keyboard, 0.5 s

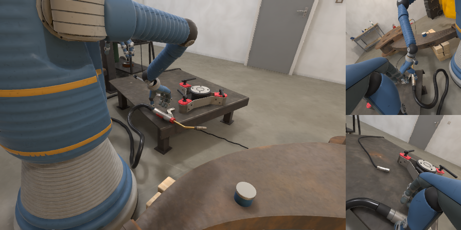R -89 655 1275, -12 99 10, 66 0 75, 60, tips 26 32 198, 36 118 200, 7 118 200, -22 119 194. L -378 318 1390, 0 100 -1, -92 0 38, 154, tips 26 17 196, 37 -167 198, 7 -168 200, -22 -169 194. Camera 744, 2 50 87, 100 -4 0

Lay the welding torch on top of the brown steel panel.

R> d1 f18 x1
